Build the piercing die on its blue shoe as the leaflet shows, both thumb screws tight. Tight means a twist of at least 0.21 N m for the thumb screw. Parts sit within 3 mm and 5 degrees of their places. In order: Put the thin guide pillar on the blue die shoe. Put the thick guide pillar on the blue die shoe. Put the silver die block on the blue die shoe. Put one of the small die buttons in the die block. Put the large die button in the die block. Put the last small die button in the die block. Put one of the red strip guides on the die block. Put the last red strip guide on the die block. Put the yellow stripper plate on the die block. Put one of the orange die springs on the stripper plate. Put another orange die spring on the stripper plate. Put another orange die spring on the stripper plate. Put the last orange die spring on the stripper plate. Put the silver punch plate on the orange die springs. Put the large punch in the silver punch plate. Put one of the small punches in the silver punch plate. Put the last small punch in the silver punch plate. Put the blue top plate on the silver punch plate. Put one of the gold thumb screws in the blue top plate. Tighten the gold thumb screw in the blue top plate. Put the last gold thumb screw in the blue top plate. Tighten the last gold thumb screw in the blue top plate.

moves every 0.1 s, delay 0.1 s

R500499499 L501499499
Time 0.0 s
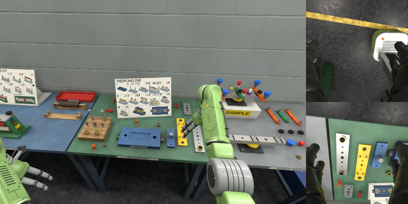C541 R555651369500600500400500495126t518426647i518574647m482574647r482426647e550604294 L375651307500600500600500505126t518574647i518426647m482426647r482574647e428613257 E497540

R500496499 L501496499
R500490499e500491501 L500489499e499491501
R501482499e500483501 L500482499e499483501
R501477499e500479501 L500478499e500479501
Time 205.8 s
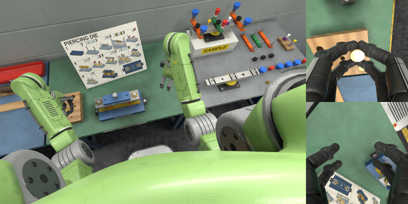C568 R522661349499600501455500411061t518462646i518538647m482538647r482462647e539619277 L391672315500600500507501400000t519507645i518494645m482494646r482505646e436623252 E487567

R521503504500506499500 L544478513
R511502502 L544479513
L544480513
L546485513
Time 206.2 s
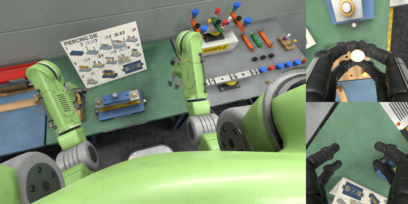C568 R529662351500600500449500414061t518462646i518538647m482538647r482462647e540620277 L410663321499600500507500400000t519507645i518494645m482494646r482505646e440621252 E487567

L545490513
L540498512
L534503510
L524506506
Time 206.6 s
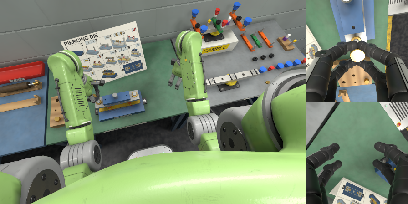C568 R529662351500600500449500414061t518462646i518538647m482538647r482462647e539620277 L428660327499600500507500400000t519507645i518494645m482494646r482505646e443621255 E487567

L515505503
R500499498 L507503501
hold
hold
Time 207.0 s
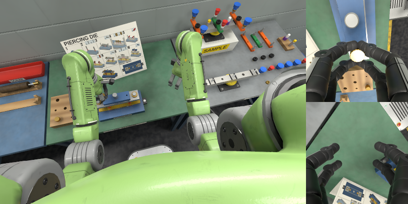C568 R529662351500600500449500414061t518462646i518538647m482538647r482462647e540620277 L433662328500600500507500400000t519507645i518494645m482494646r482505646e443622255 E487567

hold
L499502499
L499504500
L500504500
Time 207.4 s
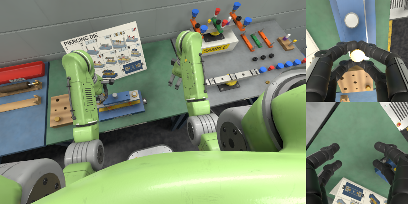C568 R529662351500600500449500414061t518462646i518538647m482538647r482462647e540620277 L433663328500600500507500400000t519507645i518494645m482494646r482505646e443623255 E487567

L500503499
L500503498
L500503499
L500503499
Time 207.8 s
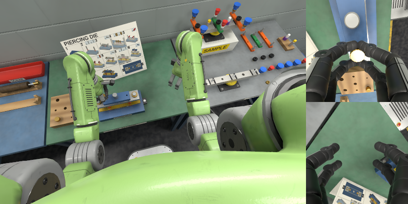C568 R529662351500600500449500414061t518462646i518538647m482538647r482462647e540620277 L433664328500600500507500400000t519507645i518494645m482494646r482505646e443624255 E487567

L500504498
L500504498
hold
hold
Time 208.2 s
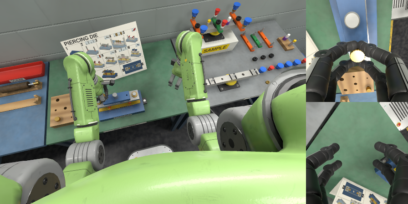C568 R529662351500600500449500414061t518462646i518538647m482538647r482462647e539620277 L433665329500600501507501400000t519507644i518494644m482494646r482505646e443624255 E487567

L501503498
L501502499
hold
L500502499
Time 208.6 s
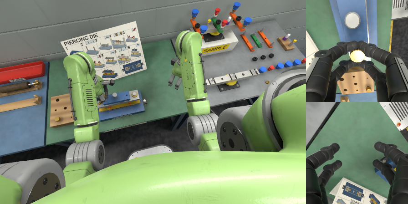C568 R529662351500600500449500414061t518462646i518538647m482538647r482462647e539620277 L433664329500600500507500400000t519507644i518495644m482494646r482505646e443624256 E487567

L499502499
L498502499
hold
L498502498
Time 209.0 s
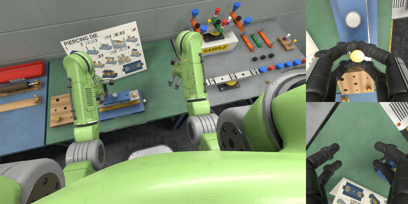C568 R529662351500600500449500414061t518462646i518538647m482538647r482462647e539620277 L432665329500600500507500400000t519507644i518495644m482494646r482505646e443624256 E487567

L498502497
L499502497
L500500497
L501499497
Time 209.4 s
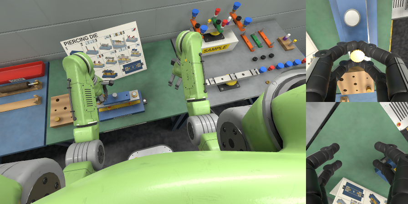C568 R529662351500600500449500414061t518462646i518538647m482538647r482462647e540620277 L432665328500600500507500400000t519507644i518495644m482494646r482505646e443624255 E487567

L502499497
L503499498
hold
L502499500
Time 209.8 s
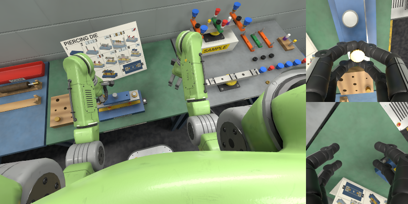C568 R529662351500600500449500414061t518462646i518538647m482538647r482462647e540620277 L433665328500600500507500400000t519507644i518495644m482494646r482505646e443624254 E487567

L501499501
L501499501
hold
L500499500
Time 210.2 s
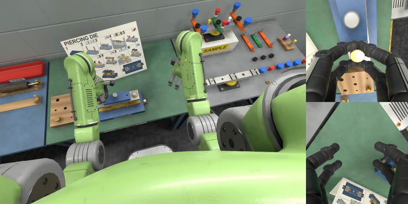C568 R529662351500600500449500414061t518462646i518538647m482538647r482462647e540620277 L433665328500600500507500400000t519507645i518495645m482494646r482505646e444624255 E487567

L500500499
L499500498
L500501498
L500501499
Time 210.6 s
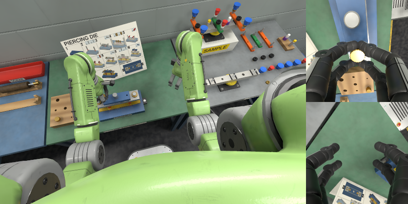C568 R529662351500600500449500414061t518462646i518538647m482538647r482462647e540620277 L433665328500600500507500400000t519507645i518495645m482494646r482505646e443624255 E487567

hold
L500500499
hold
L500499499
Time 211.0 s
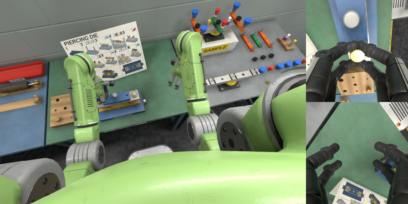C568 R529662351500600500449500414061t518462646i518538647m482538647r482462647e540620277 L433666328500600500507500400000t519507645i518495645m482494646r482505646e443625255 E487567

L500499499
L500502499
L500505499
L500506499
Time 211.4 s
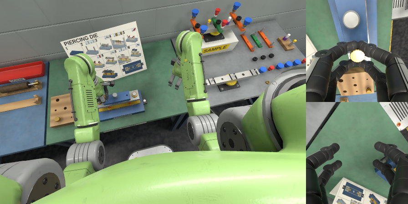C568 R529662351500600500449500414061t518462646i518538647m482538647r482462647e540620277 L433667328500600500507500400000t519507645i518495645m482494646r482505646e443625255 E487567

L501505499
L501504499
L500503499500504500500
L500502499500522500500
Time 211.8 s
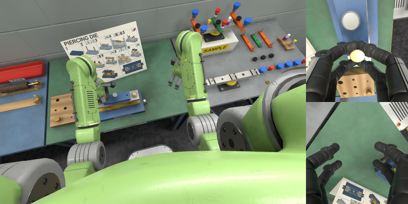C568 R529662351500600500449500414061t518462646i518538647m482538647r482462647e540620277 L433669328500600500504500400000t519507645i518494645m482494646r482505646e443626254 E487567

L499500498500542500500
L499500498500552500500
L499500499500554500500
L499500499500555500500
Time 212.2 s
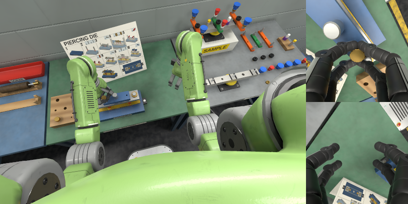C568 R529662351500600500449500414061t518462646i518538647m482538647r482462647e539620277 L433669328500600500439500420000t519507645i518494645m482494646r482505646e443624254 E487567

L499500498500554500500
L499500499500554500500
L499500499500554500500
L498500499500554500500
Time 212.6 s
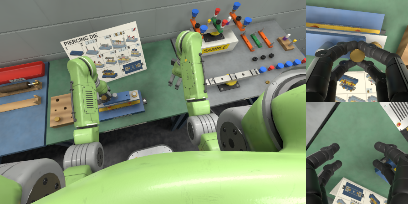C568 R529662351500600500449500414061t518462646i518538647m482538647r482462647e539620277 L433669328500600500401500489000t519507644i518494645m482494646r482505646e444621253 E487567

L498500499500554500500
L498500499500554500500
L498500499500554500500
L498500499500554501500
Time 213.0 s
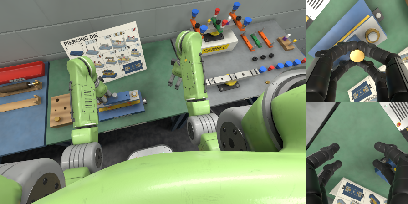C568 R529662351500600500449500414061t518462646i518538647m482538647r482462647e539620277 L433669328501600500423500564000t519507644i518494645m482494646r482505646e443618253 E487567

L499500499500554501500
L499500499500554501500
L498500500500554500500
L499500500500554500500e500497501
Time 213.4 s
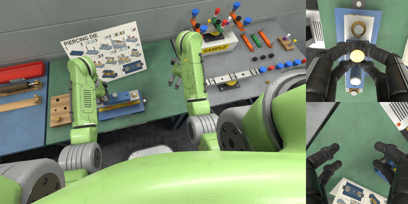C568 R529662351500600500449500414061t518462646i518538647m482538647r482462647e539620277 L433670328500600500492500600000t519507644i518494645m482494646r482505646e444614253 E487567

L499500500501554500500
L499500500501554500500e500501500
L499500500500554501500
L499500500500554501500e500501500
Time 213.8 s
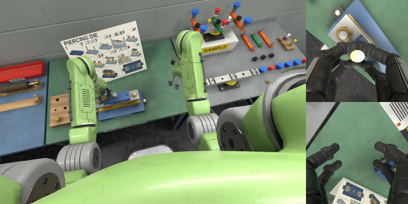C568 R529661351500600500449500414061t518462646i518538647m482538647r482462647e539619278 L433669328500600500566500575000t519507644i518494645m482494646r482505646e444613253 E487567

L499500500500554500500
Re500499500 L499500500501554500500e500502500
Re500487498 L499500499501554500500r500484492e500504499
L500500499500554500500t500497499i500506497m500509495r500490495
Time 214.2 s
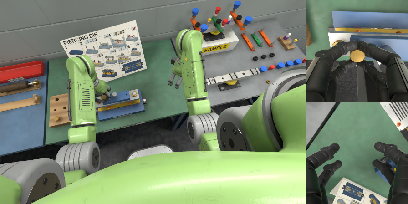C568 R529661351500600500449500414061t518462646i518538647m482538647r482462647e539617277 L433669328500600500600500504000t519507645i518494645m482494646r482505646e444614252 E487567

L500500500500550500500t500504501i500496500m500498499r500502499
L500500499501532500500t499509502i500490502m500490501r500510500
L500500499501512500500t499510502i500489502m500489501r500512501
L500500499500502500500t499508501i500489502m500490501r500511501
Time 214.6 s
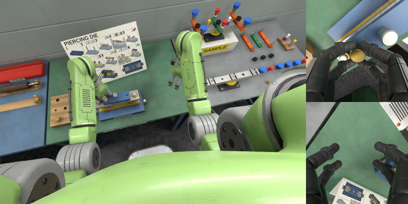C568 R529662351500600500449500414061t518462646i518538647m482538647r482462647e540617277 L433670328500600500590500457012t518515646i518487646m482487646r482513646e444613252 E487567

Li500495501m500496501r500506501
Lt500501500i500499500r500501500
L500499499500496500500t500499500r500499500
L500499499500477500500
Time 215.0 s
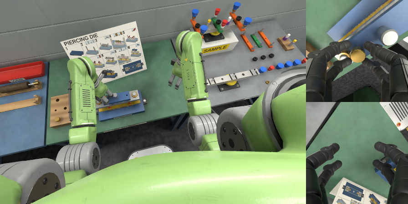C568 R529662351500600500449500414061t518462646i518538647m482538647r482462647e540617276 L433670328500600500591500459020t518518647i518482647m482483647r482518647e444613252 E487567

L500499499500456500500i500501500
L500500499500446500500
L500500499500444500500
L501499499500444500500
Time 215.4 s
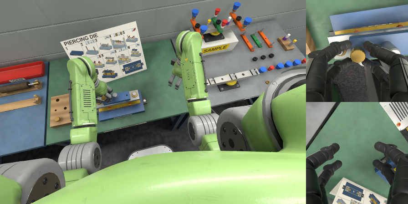C568 R529662351500600500449500414061t518462646i518538647m482538647r482462647e540617276 L433670328500600500595500530018t518517647i518483647m482483647r482517647e444616253 E487567

L500500499500444500500
L500500499500445500500
L501500499500444500500
L501499499500444501500
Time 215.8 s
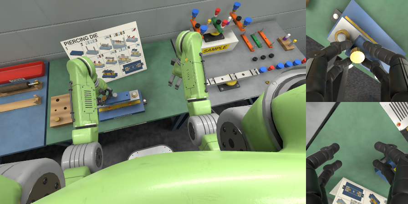C568 R529662351500600500449500414061t518462646i518538647m482538647r482462647e540617276 L433670328500600500542500591018t518517647i518483647m482483647r482517647e444620253 E487567

L500499499500445500500
L500500499500445500500
L500500499500444500500
L500499499500444500500
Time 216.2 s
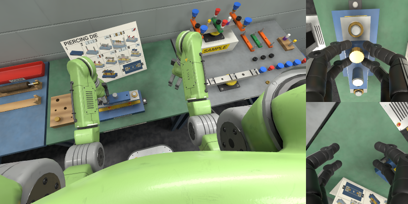C568 R529662351500600500449500414061t518462646i518538647m482538647r482462647e540617276 L433670328500600500462500593018t518517647i518483647m482483647r482517647e444624253 E487567

L500499499500444500500
L500500499500444500500
L500500499499444500500
L500499499500444499500
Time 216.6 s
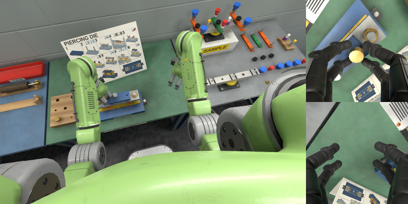C568 R529662351500600500449500414061t518462646i518538647m482538647r482462647e540617276 L433670328500600500406500534018t518517647i518483647m482483647r482517647e444628255 E487567

L500499499500445500500
L500500499500445500500m500499500
L500500499500444500500
L500500499500444500500
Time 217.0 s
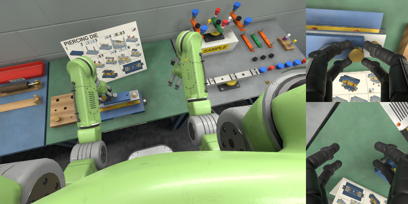C568 R529662351500600500449500414061t518462646i518538647m482538647r482462647e540617276 L433670328500600500411500454018t518517647i518483647m482483647r482517647e443631256 E487567

L500500499500445500500
L500499499500445500500
L500499499500444500500
L501500499500444500500
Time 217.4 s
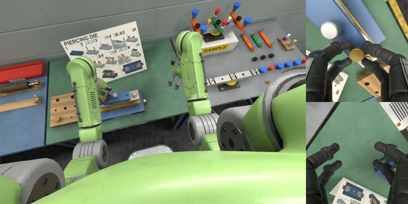C568 R529662351500600500449500414061t518462646i518538647m482538647r482462647e540617276 L433670328500600500474500403018t518517647i518483647m482483647r482517647e443634257 E487567

L501500499500445500500
L500499499500445500500
L500499499500444500500t500497500i500503500m500504500r500497500
L500499499501444500500t500495500i500505500m500506500r500495500
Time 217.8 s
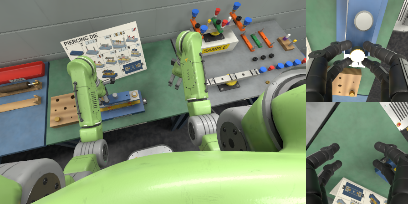C568 R529662351500600500449500414061t518462646i518538647m482538647r482462647e540617276 L433670328500600499554500416017t518517647i518484647m482483647r482516647e443635257 E487567

L500499499501449500500i500505500m500506500r500495500
L500499499500468500500t500495500i500505500m500506500r500495500
L500500499500488500500t500495500i500505500m500506500r500495500
Lt501500500i500505500m500506500r500495500
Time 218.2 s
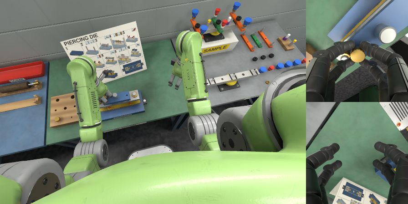C568 R529662351500600500449500414061t518462646i518538647m482538647r482462647e540617276 L433670328500600500587500451005t518511647i518490647m482490647r482511647e443635257 E487567

Lt500501500i500506500m500502500r500494500
L500499499500504500500t500498499i500502499m500504498r500497499
L500499499500522500500t500493498i500508496m500509496r500492496
L500500499500542500500t500488496i500514493m500515493r500486493
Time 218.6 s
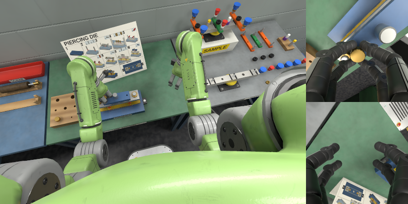C568 R529662351500600500449500414061t518462646i518538647m482538647r482462647e540617276 L433670328500600500580500440002t519510647i518492647m482493647r482509647e443635257 E487567

L500499499500552500500t500489495i500515492m500515492r500485492
L500499499500555500500t499489495i500516492m500516492r500483492
L500499498500555500500
L500499498500554500500
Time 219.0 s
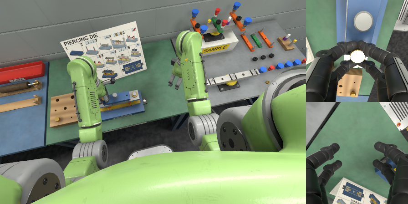C568 R529662351500600500449500414061t518462646i518538647m482538647r482462647e540617276 L433670328500600500514500401000t519506645i518494646m482496646r482507646e443632256 E487567

L499499499500554500500
L499499498500554500500
L499499498500554500500
L499499499500554500500
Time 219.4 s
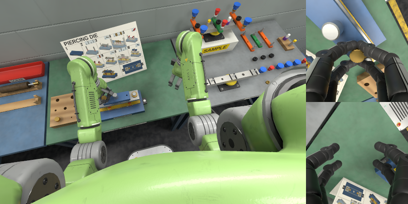C568 R529662351500600500449500414061t518462646i518538647m482538647r482462647e539617276 L433670328500600500438500421000t519506645i518494646m482496646r482507646e443629255 E487567

L499499499500554500500
L499499499500554500500
L499499499500554500500
L498499499500554500500
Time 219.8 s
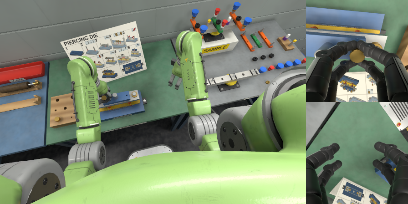C568 R529662351500600500449500414061t518462646i518538647m482538647r482462647e539617276 L433670328500600500401500490000t519506645i518494646m482496646r482507646e443626254 E487567

L498499499500555500500
L499499499500554500500
L499499499501554500500
L498499499501554500500
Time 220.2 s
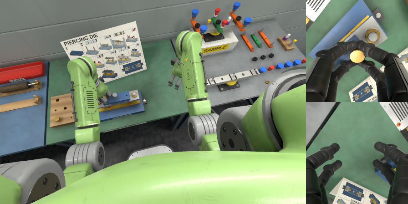C568 R529662351500600500449500414061t518462646i518538647m482538647r482462647e539617276 L433670328500600500424500565000t519506645i518494646m482496646r482507646e443623254 E487567

L498499499500555500500
L499499499500554501500
L499499500501554501500
L499499500500554500500
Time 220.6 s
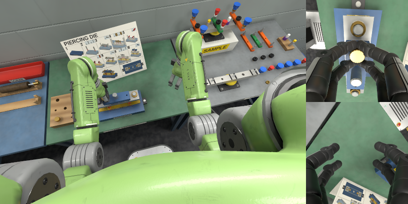C568 R529662351500600500449500414061t518462646i518538647m482538647r482462647e539617276 L433670328500600500494500600000t519506645i518494646m482495646r482507646e444620253 E487567

L499499499500554500500
L499499500500554500500
L499499500501554500500
L499499500501555500500
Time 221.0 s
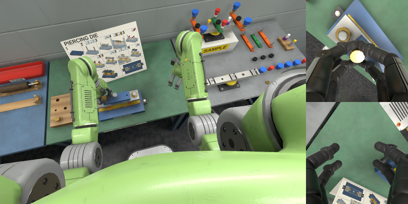C568 R529662351500600500449500414061t518462646i518538647m482538647r482462647e539617277 L433670328500600500568500573000t519506645i518494646m482496646r482507646e444617253 E487567

L499499499500555500500
L499499500500554500500
L500499500500554500500t499496497i500509495m500509495r500490495
L500499499501551500500t499504500i500498499m500497499r500501499
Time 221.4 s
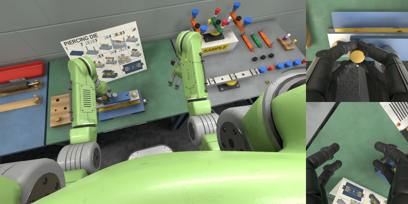C568 R529662351500600500449500414061t518462646i518538647m482538647r482462647e540617277 L433670328500600500600500502000t519506646i518494646m482496646r482507646e444613252 E487567

L500499499501532500500t499510501i500490501m500488501r500509500
L500498499500512500500t499510501i500489501m500487501r500510500
L500499499t500509501i500489501m500488501r500510501
Lt500504500i500495500m500495500r500505500
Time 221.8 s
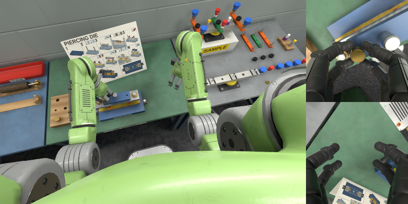C568 R529662351500600500449500414061t518462646i518538647m482538647r482462647e540617276 L433670328500600500596500473017t518517646i518484646m482484647r482516646e444612252 E487567

L500500499500496500500t500501500i500499500m500499500r500501500
L500499499500477500500t500499500r500499500
L500499499500456500500m500501500
L500500499500446500500t500499500
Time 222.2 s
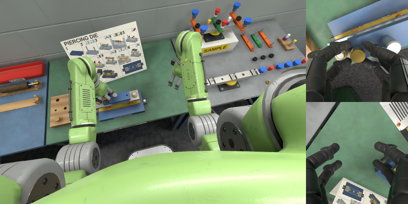C568 R529662351500600500449500414061t518462646i518538647m482538647r482462647e540617276 L433670328500600500600500505019t518518646i518483646m482482647r482518646e444613252 E487567

L500500498500444500500
L500500498500444500500
L501499499500444500500
L501499499500444500500
